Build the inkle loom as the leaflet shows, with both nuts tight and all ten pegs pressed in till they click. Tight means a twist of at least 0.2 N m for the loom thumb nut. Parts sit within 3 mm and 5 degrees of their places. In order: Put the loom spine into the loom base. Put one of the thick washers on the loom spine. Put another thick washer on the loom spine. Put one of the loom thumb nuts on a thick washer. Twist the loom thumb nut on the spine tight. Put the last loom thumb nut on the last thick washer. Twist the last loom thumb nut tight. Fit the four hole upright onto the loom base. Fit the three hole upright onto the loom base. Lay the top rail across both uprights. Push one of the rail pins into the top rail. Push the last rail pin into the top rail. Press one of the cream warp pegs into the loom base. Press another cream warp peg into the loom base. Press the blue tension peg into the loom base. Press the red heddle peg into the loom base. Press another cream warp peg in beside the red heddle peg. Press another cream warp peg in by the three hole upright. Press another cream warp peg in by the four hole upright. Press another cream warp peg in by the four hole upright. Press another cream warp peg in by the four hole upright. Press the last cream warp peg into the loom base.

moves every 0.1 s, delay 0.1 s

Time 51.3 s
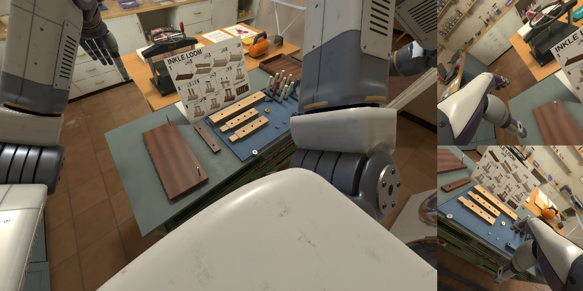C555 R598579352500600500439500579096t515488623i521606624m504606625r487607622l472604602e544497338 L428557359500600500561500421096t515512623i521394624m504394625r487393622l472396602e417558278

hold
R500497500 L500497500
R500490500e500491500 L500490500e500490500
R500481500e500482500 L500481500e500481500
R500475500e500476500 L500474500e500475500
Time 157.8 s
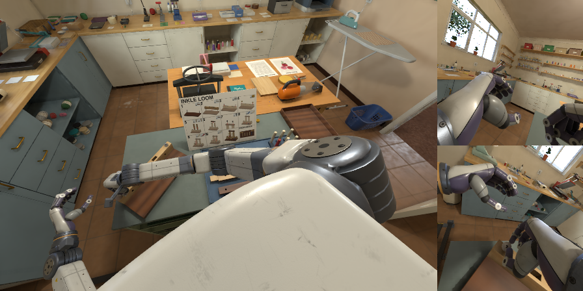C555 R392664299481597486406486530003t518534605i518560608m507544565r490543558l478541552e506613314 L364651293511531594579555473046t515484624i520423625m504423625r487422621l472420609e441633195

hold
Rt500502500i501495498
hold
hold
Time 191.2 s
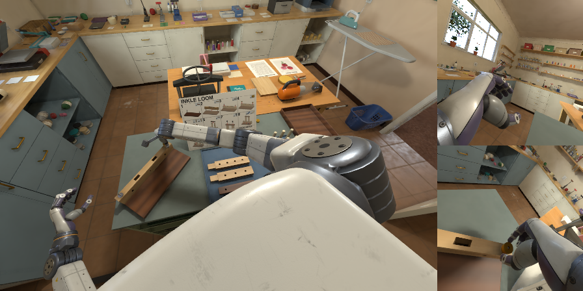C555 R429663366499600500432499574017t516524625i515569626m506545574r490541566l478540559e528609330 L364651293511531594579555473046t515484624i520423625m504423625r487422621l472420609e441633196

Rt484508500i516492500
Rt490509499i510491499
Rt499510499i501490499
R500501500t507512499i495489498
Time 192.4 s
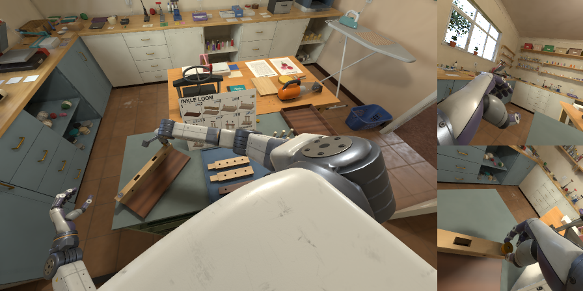C555 R429663366499600500432499574008t507531625i523562625m506545574r490541566l478540559e528609330 L364651293511531594579555473046t515484624i520423625m504423625r487422621l472420609e441633196

Rt511510497i495491497
hold
Rt504498500i498503500
Rt502495500i499506500
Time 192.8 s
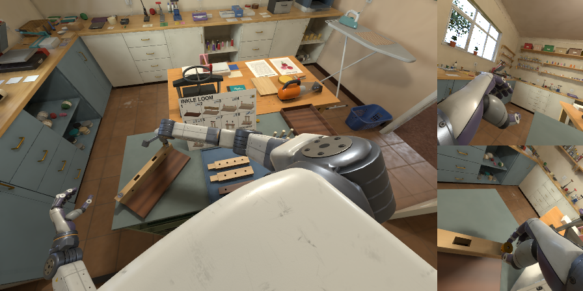C555 R429663366499600500432499574011t515528625i516564625m506545574r490541566l478540559e528609330 L364651293511531594579555473046t515484624i520423625m504423625r487422621l472420609e441633195

Rt500495500
Rt494497500i505504500
Rt487502500i512499500
Rt483507500i516494500
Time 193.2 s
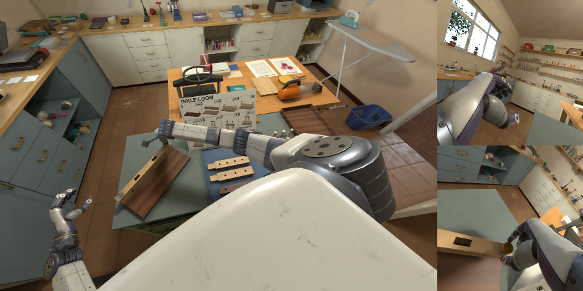C555 R429663366499600500432499574019t513523625i518569625m506545574r490541566l478540559e528609330 L364651293511531594579555473046t515484624i520423625m504423625r487422621l472420609e441633196

Rt487509500i513492500
Rt496510500i505491500
Rt505511499i497490498
Rt509512499i493488497
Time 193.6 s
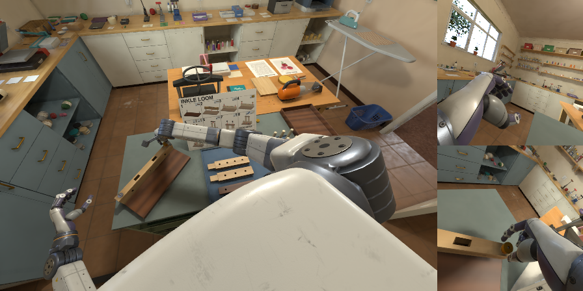C555 R429663366499600500432499574005t499533625i532561626m506545574r490541566l478540559e527609330 L364651293511531594579555473046t515484624i520423625m504423625r487422621l472420609e441633196

Rt510507500i494492498
hold
Rt510506499i495494497
Rt511506498i494494497
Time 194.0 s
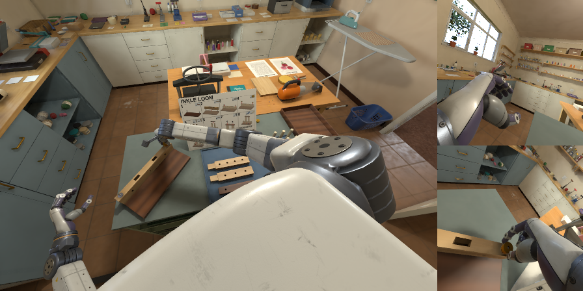C555 R429663366499600500432499574002t502534625i529559626m506545574r490541566l478540559e527609330 L364651293511531594579555473046t515484624i520423625m504423625r487422621l472420609e440633195

Rt512506498i493494497
Rt512507497i492493497
Rt513509497i493492497
Rt512511497i494491497
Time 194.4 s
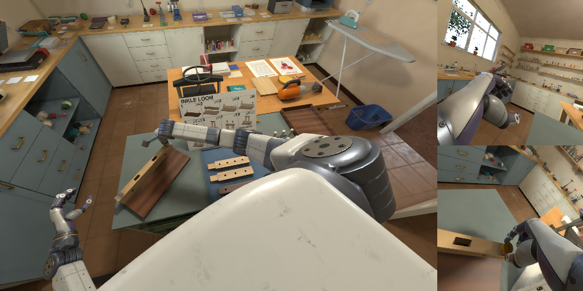C555 R429663366499600500432499574009t508529625i521563626m506545574r490541566l478540559e528609330 L364651293511531594579555473046t515484624i520423625m504423625r487422621l472420609e441633195

Rt510512497
Rt505500500i497502500
Rt503497500i498505500
Rt502496500i499506500
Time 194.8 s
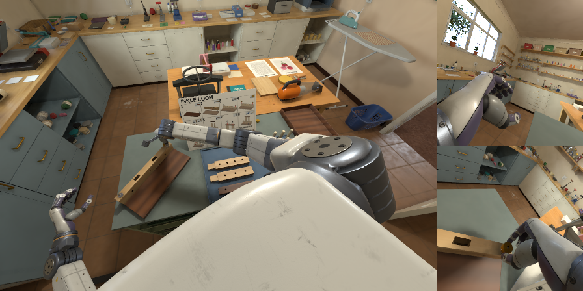C555 R429663366499600500432499574013t515527625i515565626m506545574r490541566l478540559e527609330 L364651293511531594579555473046t515484624i520423625m504423625r487422621l472420609e440633195

Rt498497500i503504500
Rt490500500i510500500
Rt484504500i515495500
Rt484508500i515492500
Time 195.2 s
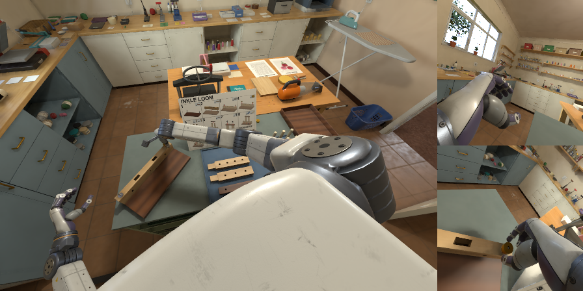C555 R429663366499600500432499574018t511524625i521569626m506545574r490541566l478540559e528609330 L364651293511531594579555473046t515484624i520423625m504423625r487422621l472420609e441633196

Rt491509499i508492499
Rt501511499i500491498
Rt508512499i494489497
Rt509511499i493489497
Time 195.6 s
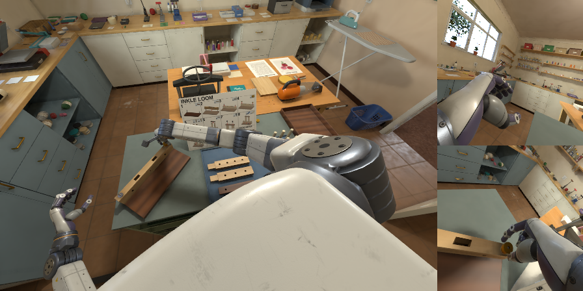C555 R429663366499600500432499574002t500534625i531559625m506545574r490541566l478540559e527609330 L364651293511531594579555473046t515484624i520423625m504423625r487422621l472420609e441633196

Rt510506500i495493499
Rt510505500i495494498
Rt511505499i494494498
Rt511506498i493494497
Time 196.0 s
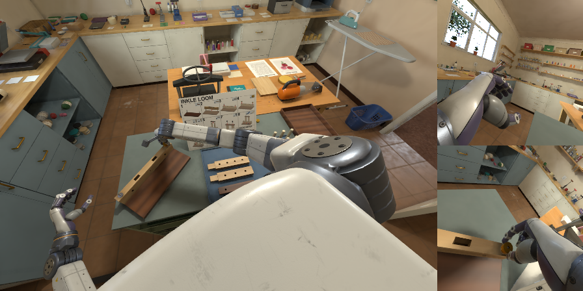C555 R429663366499600500432499574003t503534625i528559625m506545574r490541566l478540559e527609330 L364651293511531594579555473046t515484624i520423625m504423625r487422621l472420609e440633196

Rt512507498i493494497
Rt512508497i493493497
Rt511510497i494492497
Rt510511497i495491497
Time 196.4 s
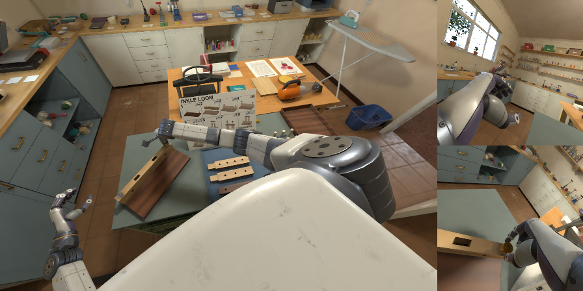C555 R429663366499600500432499574009t511529625i520563625m506545574r490541566l478540559e528609330 L364651293511531594579555473046t515484624i520423625m504423625r487422621l472420609e441633195

hold
Rt503497499i498504500
Rt502495499i499507500
Rt499495500i500506500
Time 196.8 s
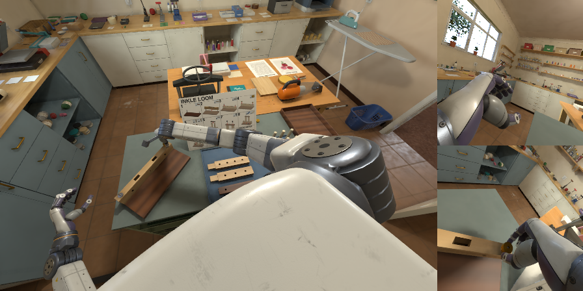C555 R429663366499600500432499574012t516527625i515565625m506545574r490541566l478540559e527609330 L364651293511531594579555473046t515484624i520423625m504423625r487422621l472420609e440633195

Rt493497500i507503500
Rt485502500i513498500
Rt483507500i516493500
Rt488509500i511492500
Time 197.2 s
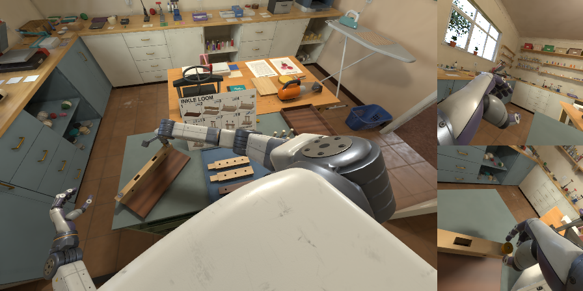C555 R429663366499600500432499574017t507525625i524568625m506545574r490541566l478540559e528609330 L364651293511531594579555473046t515484624i520423625m504423625r487422621l472420609e441633196

Rt497510500i503491499
Rt506512499i496489498
Rt510512499i493488497
Rt510506500i495493498
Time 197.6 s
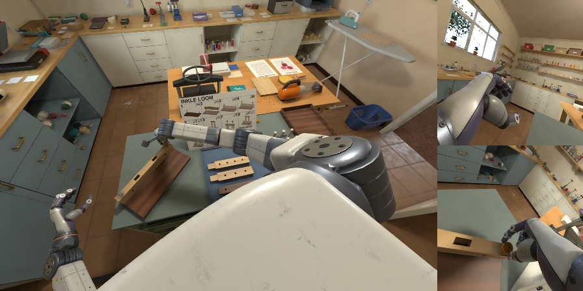C555 R429663366499600500432499574002t500535625i530558625m506545574r490541566l478540559e527609330 L364651293511531594579555473046t515484624i520423625m504423625r487422621l472420609e441633196

Ri495494498
Rt510505499i495494498
Rt511506498i494494497
Rt512506498i493494497
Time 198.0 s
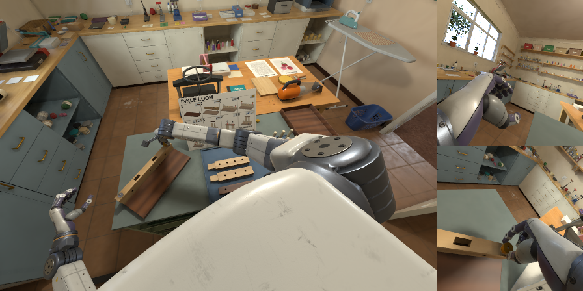C555 R429663366499600500432499574004t503533625i527559625m506545574r490541566l478540559e527609330 L364651293511531594579555473046t515484624i520423625m504423625r487422621l472420609e441633195

Rt513507498i493494497
Rt512509497i493493497
Rt511511497i494491497
hold
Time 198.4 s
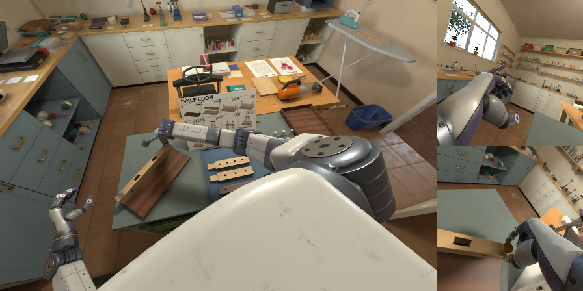C555 R429663366499600500432499574010t511529625i518564625m506545574r490541566l478540559e528609330 L364651293511531594579555473046t515484624i520423625m504423625r487422621l472420609e441633195

R500500500t505499500i498502501
Rt503496499i499505500
Ri499506500
Rt496497500i504504500
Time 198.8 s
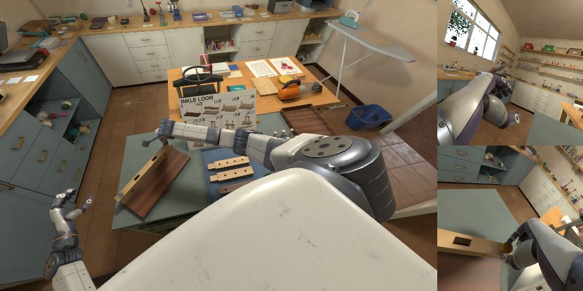C555 R429663366499600500432499574015t517526625i515567626m506545574r490541566l478540559e527609330 L364651293511531594579555473046t515484624i520423625m504423625r487422621l472420609e440633196

Rt488500500i511500500
Rt483505500i516495500
Rt484508500i514492500
Rt493509500i506491499
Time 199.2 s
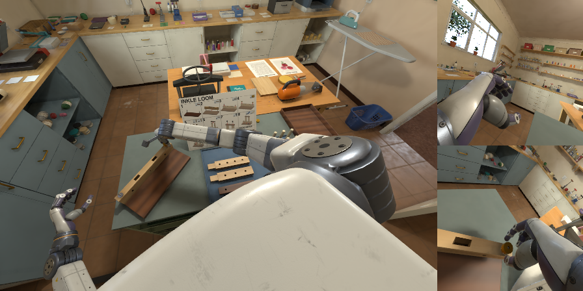C555 R429663366499600500432499574014t503526625i528567626m506545574r490541566l478540559e528609330 L364651293511531594579555473046t515484624i520423625m504423625r487422621l472420609e441633196

Rt503511500i498490498
Rt509513499i493488497
Rt510508500
Rt510506500i495493498
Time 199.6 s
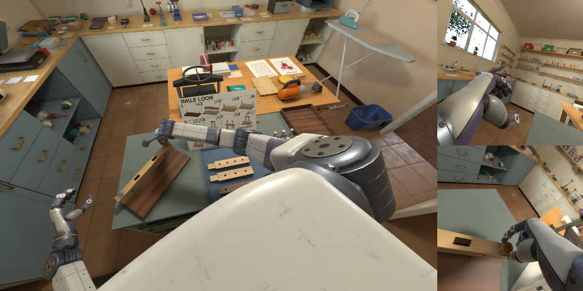C555 R429663366499600500432499574002t501535625i529559625m506545574r490541566l478540559e528609330 L364651293511531594579555473046t515484624i520423625m504423625r487422621l472420609e441633196

Rt510506499i495493497
Rt511506498i494493497
Rt512507498i493493497
Rt513507498i493493497
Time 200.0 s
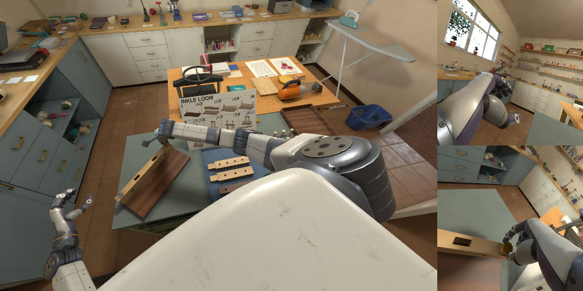C555 R429663366499600500432499574005t503533625i527560625m506545574r490541566l478540559e527609330 L364651293511531594579555473046t515484624i520423625m504423625r487422621l472420609e441633195

Rt513509498i493492497
Rt512510497i494491497
Rt510511497
Rt505499500i497501500
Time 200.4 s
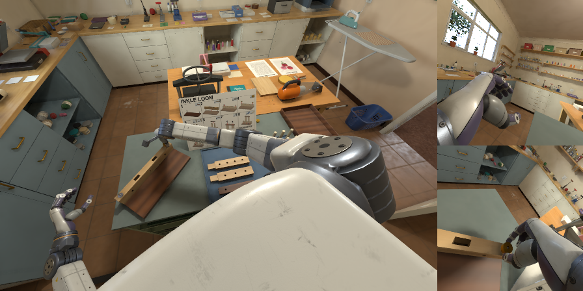C555 R429663366499600500432499574011t514529625i517564626m506545574r490541566l478540559e527609330 L364651293511531594579555473046t515484624i520423625m504423625r487422621l472420609e440633195

Rt502497500i498504500
Rt501495500i498506500
Rt498496500i501504500
Rt491499500i508502500
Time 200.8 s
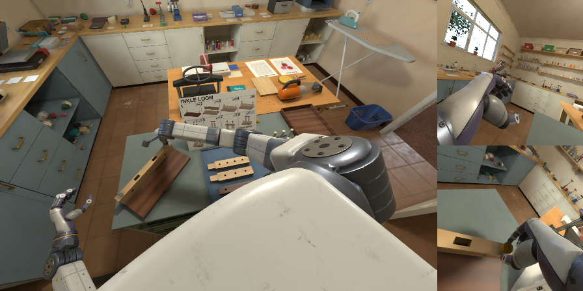C555 R429663366499600500432499574017t517525625i514568626m506545574r490541566l478540559e528609330 L364651293511531594579555473046t515484624i520423625m504423625r487422621l472420609e441633196

Rt485504500i515497500
Rt484508500i516493500
Rt490509499i510491499
Rt499510500i501490499
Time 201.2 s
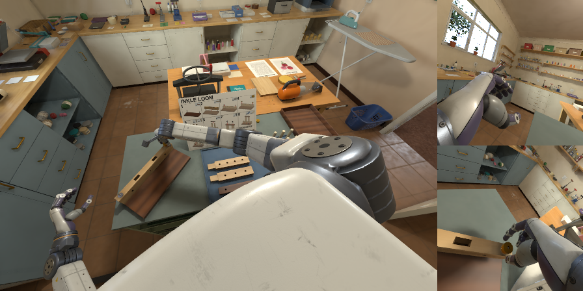C555 R429663366499600500432499574012t500528625i531565626m506545574r490541566l478540559e527609330 L364651293511531594579555473046t515484624i520423625m504423625r487422621l472420609e441633195

Rt507511500i495489498
Rt509511499i493489497
Rt510506500i495493498
Ri495494498
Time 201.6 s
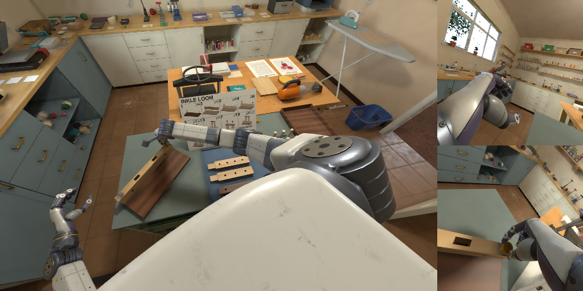C555 R429663366499600500432499574001t501536625i529558625m506545574r490541566l478540559e527609330 L364651293511531594579555473046t515484624i520423625m504423625r487422621l472420609e441633196

Rt510505499i494494497
Rt511506498i494494497
Rt512507498i493494497
Rt512508497i493493497
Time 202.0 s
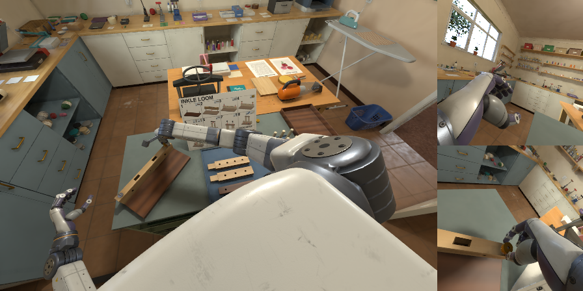C555 R429663366499600500432499574006t506532625i525561625m506545574r490541566l478540559e528609330 L364651293511531594579555473046t515484624i520423625m504423625r487422621l472420609e441633195

Rt511509497i493492497
Rt510510496i495491497
Rt509511497
Rt503498500i498503500
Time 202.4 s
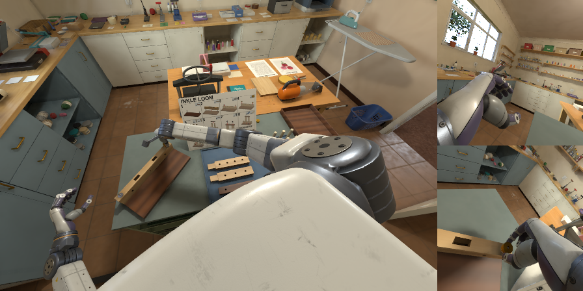C555 R429664366499600500432499574011t514528625i516563625m506545574r490541566l478540559e528609330 L364651293511531594579555473046t515484624i520423625m504423625r487422621l472420609e441633195

Rt502495500i499506500
Rt500495500i500506500
Rt494497500i505504500
Rt487502500i512499500
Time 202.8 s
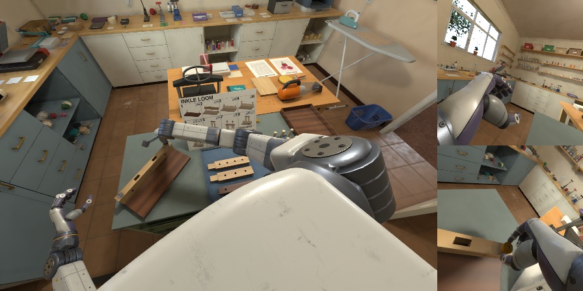C555 R429663366499600500432499574018t516524625i515569625m506545574r490541566l478540559e528609330 L364651293511531594579555473046t515484624i520423625m504423625r487422621l472420609e441633196

R500501500t483507500i516494500
Rt487509500i513492500
Rt495510500i504491500
R500500500t505511499i497490498
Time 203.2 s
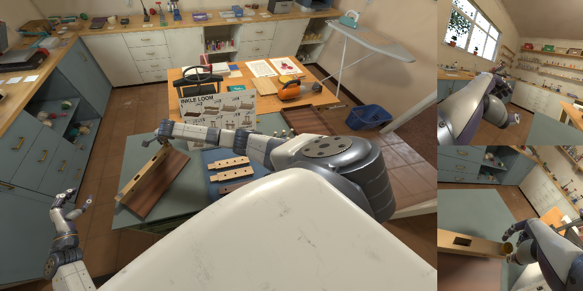C555 R429664366499600500432499574009t499530625i532563625m506545574r490541566l478540559e527609330 L364651293511531594579555473046t515484624i520423625m504423625r487422621l472420609e441633195

Rt509512499i493488497
Rt510507500i494492498
Ri495493498
Rt510506499i495494497
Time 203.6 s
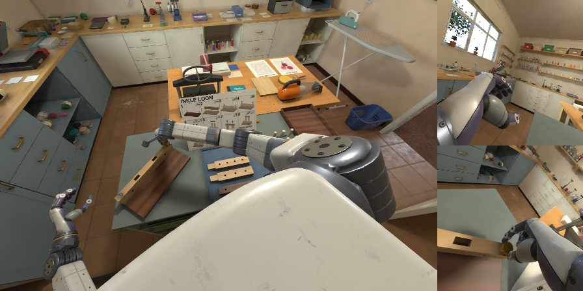C555 R429664366499600500433499574001t502535625i529558625m506545574r490541566l478540559e527609330 L364651293511531594579555473046t515484624i520423625m504423625r487422621l472420609e441633195

Rt511506498i494494497
Rt512506498i493494497
Rt513507497i493493497
Rt512509497i493492497
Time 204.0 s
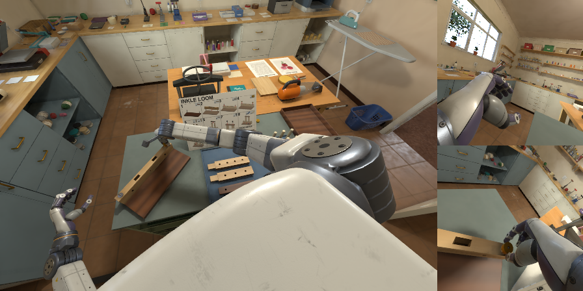C555 R429664366499600500432499574008t506530625i523562626m506545574r490541566l478540559e528609329 L364651293511531594579555473046t515484624i520423625m504423625r487422621l472420609e441633195

Rt512511497
Ri497490497
Rt505500500i497502500
Rt503497500i498505500
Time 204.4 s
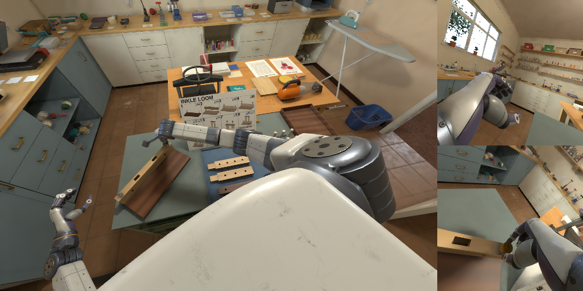C555 R429664366499600500432499574011t514528625i516564625m506545574r490541566l478540559e527609329 L364651293511531594579555473046t515484624i520423625m504423625r487422621l472420609e440633195

Rt502496500i498506500
Rt498497500i503504500
Rt490500500i510501500
Rt484504500i515496500
